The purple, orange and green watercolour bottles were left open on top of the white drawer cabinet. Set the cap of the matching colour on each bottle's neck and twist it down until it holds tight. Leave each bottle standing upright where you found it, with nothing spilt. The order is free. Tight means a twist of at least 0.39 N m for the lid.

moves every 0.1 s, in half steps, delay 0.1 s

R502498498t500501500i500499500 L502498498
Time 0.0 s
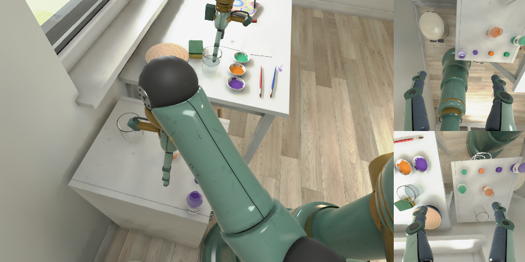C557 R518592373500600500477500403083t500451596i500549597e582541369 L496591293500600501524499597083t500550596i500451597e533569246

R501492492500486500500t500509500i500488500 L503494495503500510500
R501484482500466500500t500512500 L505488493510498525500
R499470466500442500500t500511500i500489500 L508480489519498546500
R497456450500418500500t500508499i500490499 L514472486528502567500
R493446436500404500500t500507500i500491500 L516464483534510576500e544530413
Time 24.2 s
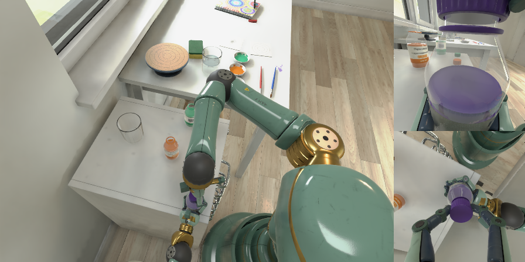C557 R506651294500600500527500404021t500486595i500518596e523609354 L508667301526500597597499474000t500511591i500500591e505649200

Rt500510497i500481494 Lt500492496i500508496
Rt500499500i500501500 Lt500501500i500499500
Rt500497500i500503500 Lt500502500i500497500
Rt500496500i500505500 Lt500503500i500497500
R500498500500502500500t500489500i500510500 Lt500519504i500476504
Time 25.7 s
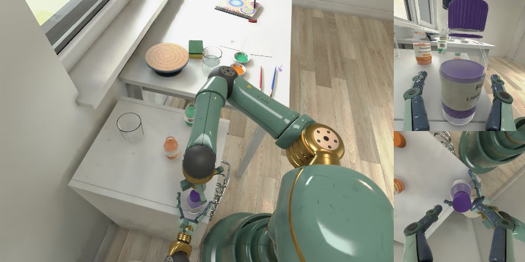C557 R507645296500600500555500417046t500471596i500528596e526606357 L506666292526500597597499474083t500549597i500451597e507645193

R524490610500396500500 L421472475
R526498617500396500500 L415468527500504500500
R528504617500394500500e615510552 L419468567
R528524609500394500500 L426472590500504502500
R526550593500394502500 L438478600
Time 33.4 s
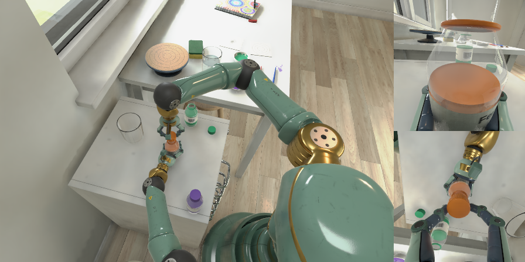C557 R488647339500600500400500492023t500482596i500516596e542612370 L490668345533500594594499467007t500514594i500495594e499646250

R500498500
R500500500
R502502498
R502504498
R502504498
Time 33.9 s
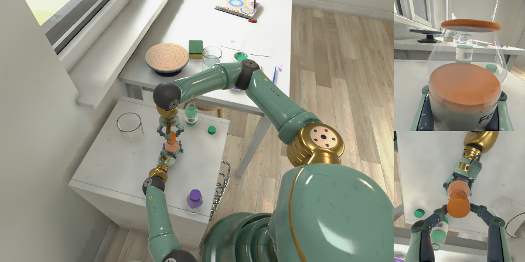C557 R488647339500600500400500492023t500482596i500516596e542612370 L490668345533500594594499467007t500514594i500495594e499646250

R502504498
R502502498
hold
hold
R502502498t500517493i500477490 Lt500489496i500514494
R502506498t500528484i500464475 Lt500478487i500527479
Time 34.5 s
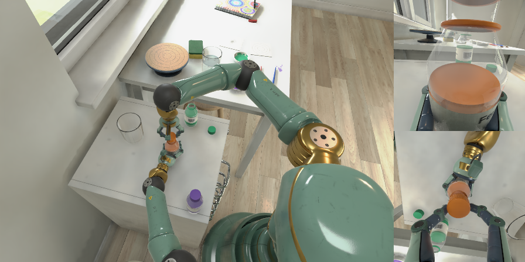C557 R488648339500600500400500492023t500482596i500516596e542613370 L490668345533500594594499467007t500514594i500495594e499646250

R502508498t500535473i500459458 Lt500471477i500534462
R502506498502504500500 Lt500472479i500532465
R502504498502524500500i500458457 Lt500475482i500529473
R502500498500548500500t500533475 Lt500476483i500527479
R502498498500578500500e496496499
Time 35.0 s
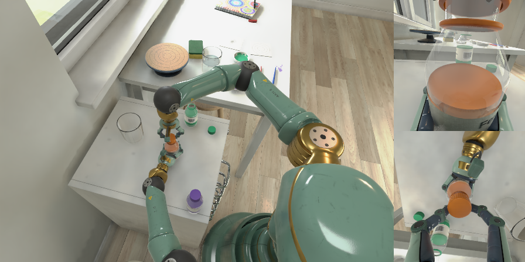C557 R488650339500600501400500500021t500484594i500516595e542614370 L490668345533500594594499467000t500509591i500501589e499646250

R502498498500602500500 Li500528477
R501498496500610500500 Li500529475
R501498496500612500500
R501498496500614500500
R501498496500614500500
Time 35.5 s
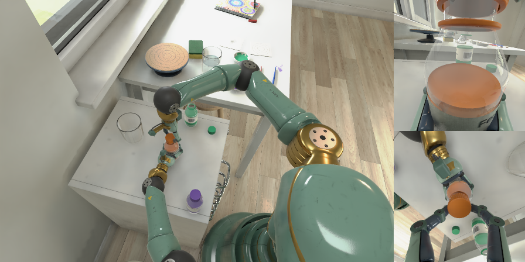C557 R489650339501600500438500578021t500484594i500516596e542613370 L490668345533500594594499467000t500509591i500500590e499646249

R501498496500614500500e498496498
R499498496500614500500
R500498498500612500500
R500496498500612500500
R498496498502614500500
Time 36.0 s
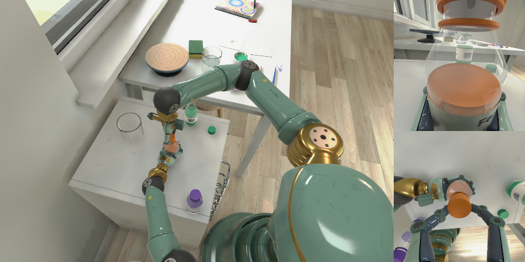C557 R489650337501600499538500592021t500484594i500516596e542613370 L490668345533500594594498467000t500509591i500500590e499646250

R498496498502614500500 L504498497t500476481
R498496498500614502500e498496498 L504498497502500502500
R500496498500614502500
R500496500500614500500
R498496500500614500500
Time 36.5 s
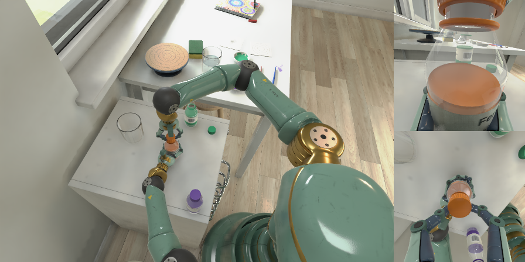C557 R487650337500600499599500511021t500484594i500516596e542613369 L490667345534500594594499466000t500509591i500500590e499645250

R498496500502612500500
R500496500502612502500
R500494500500610502500e496494499
R500494502500602500500 Li500529476
R500494502500578500500
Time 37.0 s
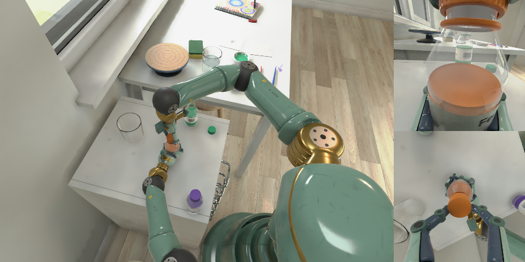C557 R486650337500600500559500419021t500484594i500516596e542613369 L490667345534500594594499466000t500509591i500500590e499646250

R502494500500550502500t500532477i500458456
R502496500502524502500
R502496500502508500500
hold
hold
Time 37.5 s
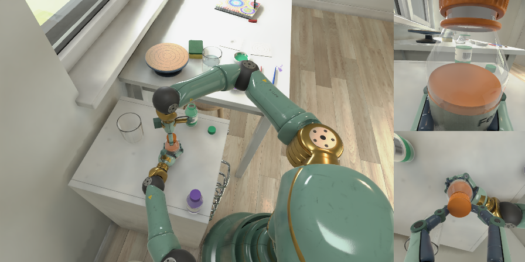C557 R486650338500600500522500402021t500484594i500516596e542613369 L490667345534500594594499466000t500509591i500500590e499646250

R502496498500516500500
R502496500500530500500
R502496500500524502500
hold
R502496498 Lt500475480i500528477
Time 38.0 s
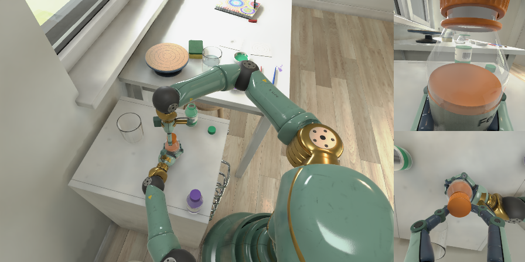C557 R486650338499600499509500400020t500485594i500516595e542613370 L490667345534500594594500466000t500509591i500500590e499646250

hold
R502496498502500500500t500526485i500462470
Rt500509497i500483494
Rt500498500i500501500
Rt500496500i500503500
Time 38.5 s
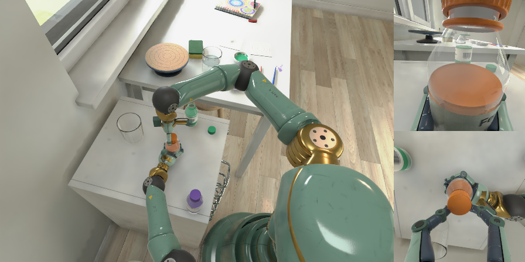C557 R486650338499600500507500400019t500485595i500515595e542613369 L490667345534500594594500466000t500509591i500500591e499646250

Rt500495500i500504500
Rt500492501i500507500
Ri500508500
hold
Ri500503501
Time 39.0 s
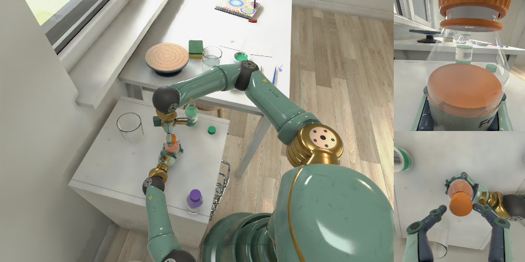C557 R486650338499600500508500400036t500476596i500524596e542613369 L490668345533500594594499467000t500509591i500500591e499646249

Ri500500501
hold
Rt500499500
hold
Lt500475479i500528478
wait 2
R506500497500498500500
R510502497500494500500
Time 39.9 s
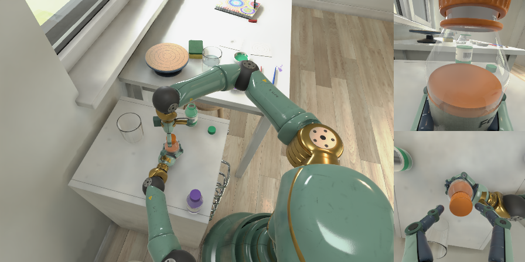C557 R486650338499600500508500400041t500474596i500526597e542613369 L490668345533500594594499467000t500509591i500500591e499646249

hold
R503500495
hold
Rt500512501i500488500
hold
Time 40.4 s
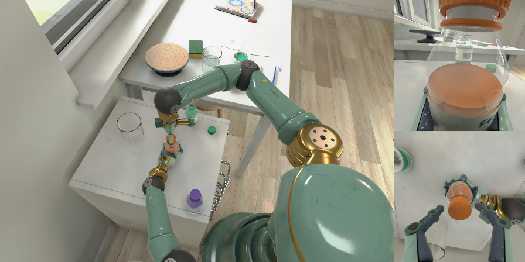C557 R487651338499600500510500401041t500474596i500526597e542613370 L490668345533499594594499467000t500509591i500500591e499646249

Rt500512500i500488499
Rt500505498i500492497
Rt500519491i500471485
Rt500531478i500459465
Rt500535472i500457456
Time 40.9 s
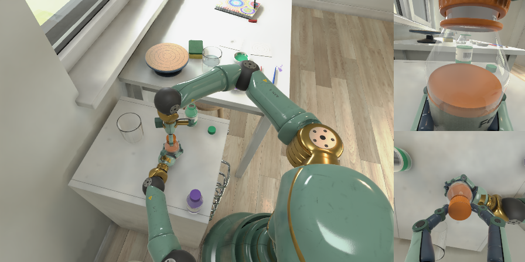C557 R487651338499600500510500401023t500483596i500517597e542613370 L490668345533499594594499467000t500509591i500500591e499646249

hold
Ri500457455
Rt500533474
hold
hold
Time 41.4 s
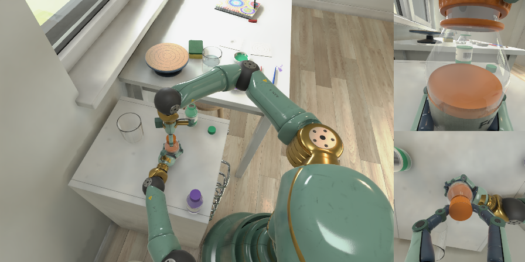C557 R487651338499600500510500401022t500485595i500518596e542613370 L490668345533499594594499467000t500509591i500500591e499646249

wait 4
R502494498
hold
hold
hold
R502496498500530500500
R502496498500556500500
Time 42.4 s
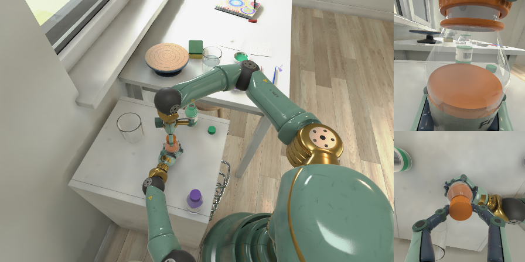C557 R487651338499600500510500401022t500485595i500518596e542613370 L490667345533499594594499467000t500509591i500500591e499646249

R502496498500542500500
hold
hold
hold
R502496498502518500500
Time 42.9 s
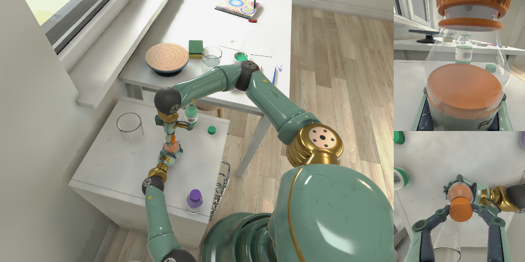C557 R487651338500600500484500401021t500485595i500518596e542614370 L490667345534500594594499466000t500509591i500500591e499646250

R502496498502532500500
R502496498500524500500
hold
hold
R500496498500508502500t500532476i500457454
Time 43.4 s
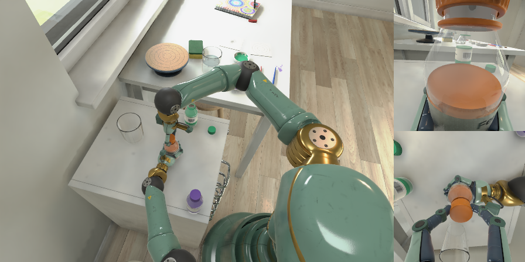C557 R488651338500600500470500405021t500486595i500518596e542614370 L490667345534499594594499466000t500509591i500500591e499646250

R500496500500514502500
R500496500502512500500
Lt500475478i500528478
hold
hold
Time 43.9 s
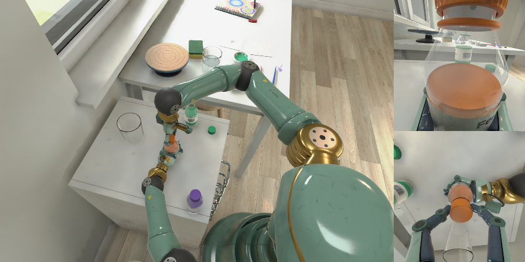C557 R487651338500600500464500407021t500486595i500517596e542614370 L490667345535500594594498465000t500509591i500500591e499646250

Rt500518491i500470483 Lt500485491i500516491
Rt500499500i500499500 Lt500501500i500501500
Rt500497501i500503501 Lt500502500i500499500
R500496498t500496500i500505500 Lt500503500i500498500
Rt500494500i500507500 Lt500510502i500487502
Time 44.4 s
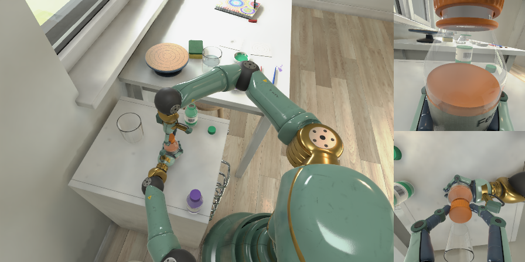C557 R487651338500600500463500407024t500483595i500518596e542614370 L490668345534500594594498466005t500512592i500496592e499646250

Rt500493500i500507500 Lt500527504i500468504
Rt500494501i500504500 Lt500532502i500460502
Rt500497501 Lt500526500i500471501
Lt500506500i500489500
Lt500495501i500501500
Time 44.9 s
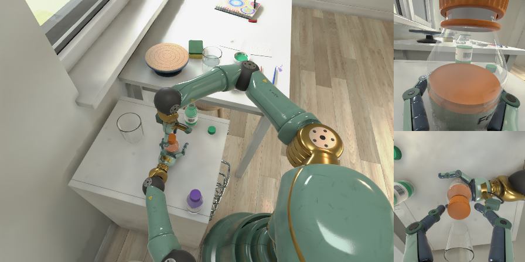C557 R487650338500600501463500407039t500475596i500525596e542613370 L490668345533500594594499467072t500544595i500461596e499646250

R502492498500488500500t500496500i500503500 L499496490500502500500t500501502i500493501
R502482500500466500500 L494494475500504500500t500507500i500491500
R504464501500438500500t500497500e498484498 L487492451500506500500t500508500i500492500
R505444503500412500500e498476498 L479488424500510500500
R511446521500396500500e511478504 L478482406500512500500
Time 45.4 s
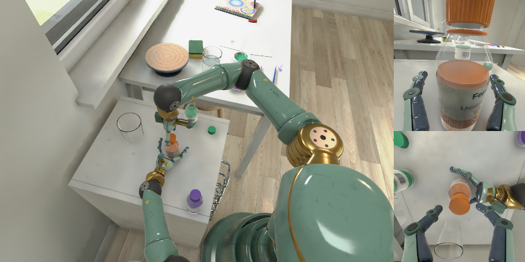C557 R487647338500600500488500401045t500472596i500527596e542612370 L488667340536500593593499464083t500548596i500451597e497645245

R523464547500390500500 L483478399500512500500
R530480564500390500500 L492476406500512500500
R533494570500390500500 L498476421500512500500
R533498572500388500500 L501482441502510500500e497492456
R535498572500388500500 L502488461502508500500e500498474
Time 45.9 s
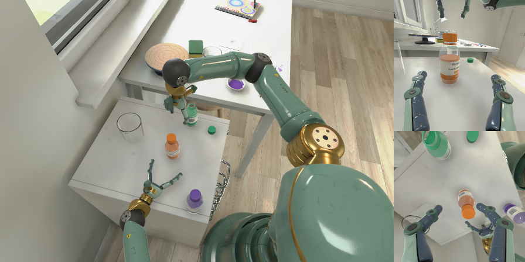C557 R493638351500600500577500437045t500471596i500528596e551609374 L484662315546500589589499454083t500549596i500451597e492639225

R535500570500390500500 L503492477e500498488
R532500568500390502500 Le500498498
R527508557500390502500
R520518539502394500500
R511520521502412500500
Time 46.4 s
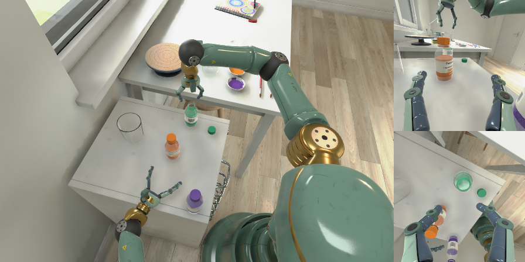C557 R502639369500600499594501534045t500471596i500528596e563611377 L485660310549499587587499451083t500549596i500451597e492639220

R505518507500438500500
R502512500500464500500
hold
hold
hold
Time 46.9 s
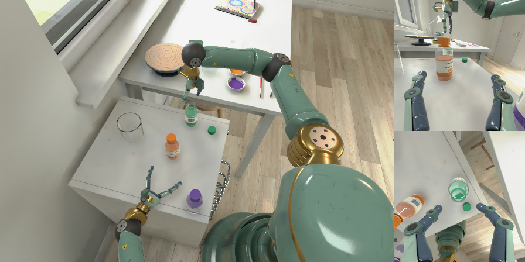C557 R504644373501600500566500575045t500471596i500528596e566612377 L485660310549499587587499451083t500549596i500451597e492639220

R500510498
R497524496
R498530498
R500530498t500505500i500495500
R502522498
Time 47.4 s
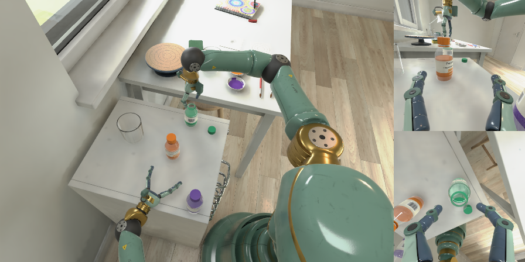C557 R503648373500600500566500575045t500471596i500528596e565613377 L485660310549499587587499451083t500549596i500451597e492639220

R502512498t500505500i500495500
R502504498i500496500
Rt500507499i500489498
Rt500503500i500496500
Rt500508499i500490498
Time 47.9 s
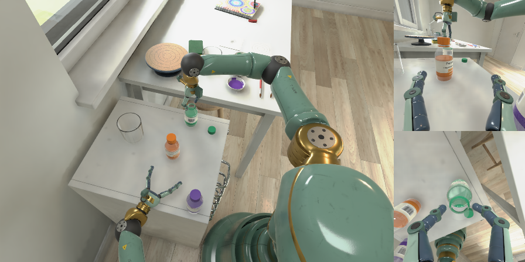C557 R503652373500600500566500575032t500478596i500521596e566614377 L485660310549499587587499451083t500549596i500451597e492639220

Rt500508500i500497501
Rt500509500i500497501
Rt500500501i500498500
Rt500502499i500489497
Rt500506497i500482493
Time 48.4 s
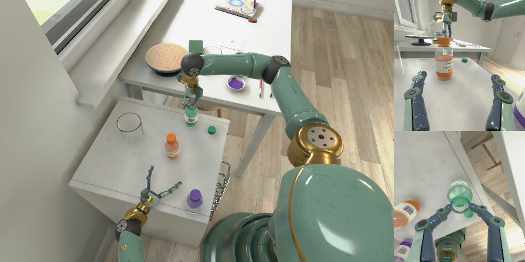C557 R503652373500600500566500575021t500485597i500517597e566614377 L485660310549499587587499451083t500549596i500451597e492639220

Rt500510495
Rt500513495i500484494
Rt500514495
R502494498i500484493
R502490498i500483493
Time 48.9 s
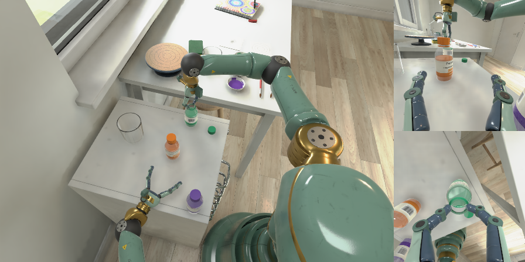C557 R503652373500600500566500575018t500485596i500514596e566614377 L485660310549499587587499451083t500549596i500451597e492639220

R502482498i500482492
R502478498
R502480498
R500482498
hold
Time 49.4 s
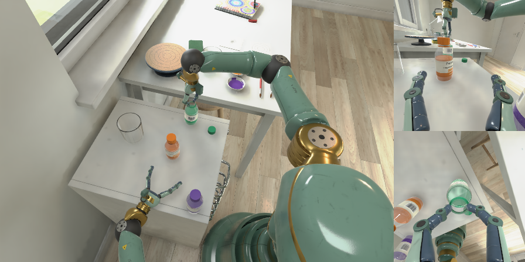C557 R503648373500600500566500575018t500485596i500514596e566613377 L485660310549499587587499451083t500549596i500451597e492639220

R502494498
hold
hold
R502492486500502500500
R503488469500504500500
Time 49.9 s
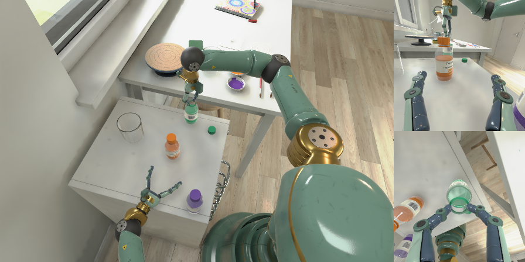C557 R503647373500600500566500575018t500485596i500514596e565613377 L485660310549499587587499451083t500549596i500451597e492639220

R506488443500508500500e492492499
R508492420500510500500
R508492408500512500500
R508492406500512500500
R506490404500512500500
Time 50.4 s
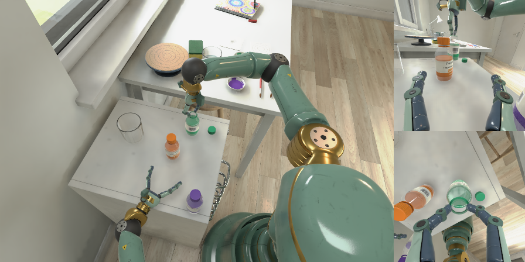C557 R505645356500600500572500570018t500485596i500514596e563612377 L485660310549499587587499451083t500549596i500451597e492639220

R504492402500512500500
R492492404500512500500
R478494408500512500500e425494475
R460494419500512500500e420490467
R443494430500512500500
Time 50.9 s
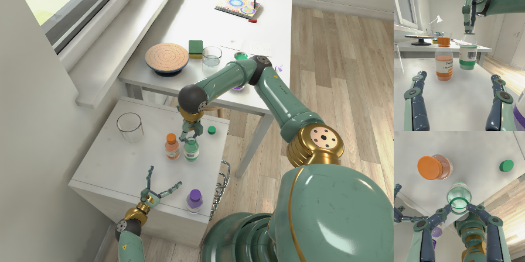C557 R503644331500600500579500562018t500485596i500514596e549611373 L485660310549499587587499451083t500549596i500451597e492639220

R436496435500512500500
R436498437500512500500
R446498439498512502500
R461498443500512502500
R473498454500508500500
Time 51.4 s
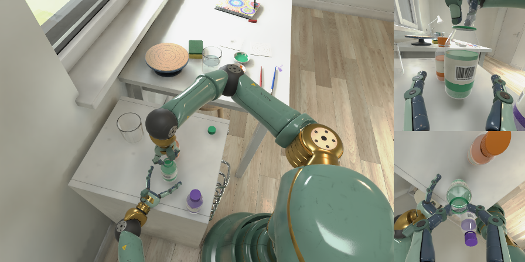C557 R486643313500600499585500552018t500485596i500514596e528610360 L485660310549499587587499451083t500549596i500451597e492639220

R480498463500504500500
R488498473
R493498483
R499498492
hold
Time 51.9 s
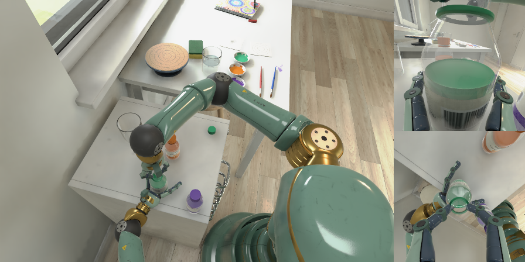C557 R481643304500600500587500549018t500485596i500514596e521610352 L485660310549499587587499451083t500549596i500451597e492639220

hold
hold
hold
hold
R502500502
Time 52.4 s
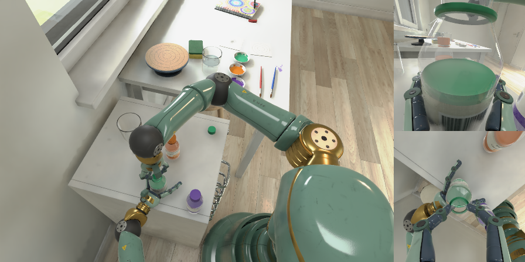C557 R481644303500600500587500549018t500485596i500514596e521610352 L485660310549499587587499451083t500549596i500451597e492639220

hold
hold
hold
L502498500t500492500i500512500
L502498502t500488500
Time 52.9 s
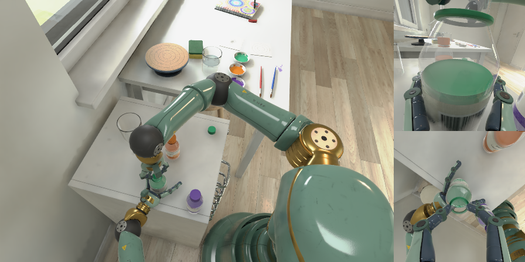C557 R481644304500600499587500549018t500485596i500514596e521610352 L485660310549499587587499451083t500549596i500451597e492639220

Lt500489500i500511500
Lt500491499i500510499
Lt500493500i500511500
Lt500494500i500511500
Lt500495500i500512500
